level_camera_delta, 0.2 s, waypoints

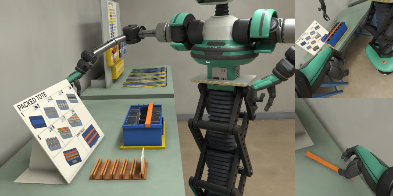R -390 373 1491, 0 100 0, -94 0 -35, 34, tips 15 22 125, 24 71 125, 6 71 125, -10 40 66, -21 39 59. L 407 337 1101, -1 100 4, 88 3 -48, 23, tips 15 -28 124, 24 -66 125, 6 -66 125, -10 -40 66, -21 -39 59. Base. Camera 507, -1 25 97, 100 4 0

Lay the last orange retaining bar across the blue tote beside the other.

R489576505500503500501t500500500m501499500r500500500l500500500 L500500500499500499500t500500500i500500500m500500500r500500499l500500500 B500500500
